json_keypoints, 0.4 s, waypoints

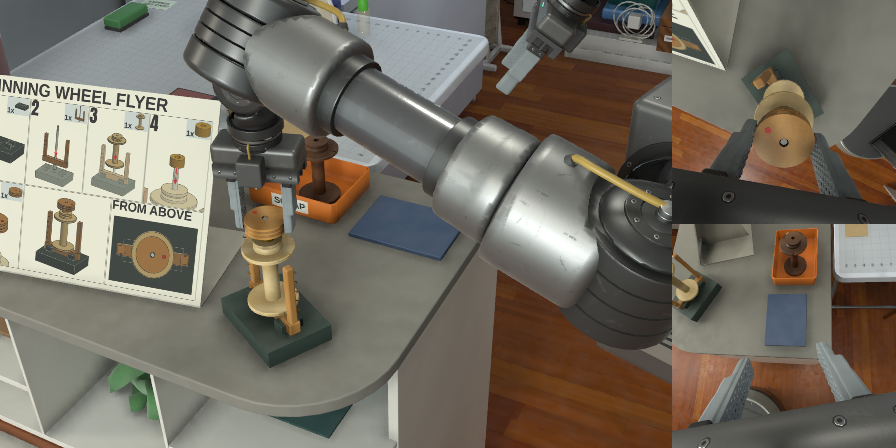R 507 -207 289, 47 28 -84, 50 -86 0, 66. L 616 171 188, 0 0 -100, -85 -52 0, 55. Camera -179 813 898, 59 -57 -58, -72 -70 -4
{"right": {"points": [450.1, -239.9, 389.3, 485.6, -169.8, 289.0, 528.6, -243.8, 289.0]}, "left": {"points": [616.2, 171.0, 307.9, 584.3, 151.8, 187.8, 648.0, 191.1, 187.9]}}

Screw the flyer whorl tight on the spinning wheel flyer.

{"right": {"points": [450.4, -239.1, 389.8, 485.8, -169.0, 289.5, 528.8, -243.0, 289.5]}, "left": {"points": [616.1, 171.3, 307.8, 585.2, 180.8, 187.8, 647.5, 162.4, 187.9]}}
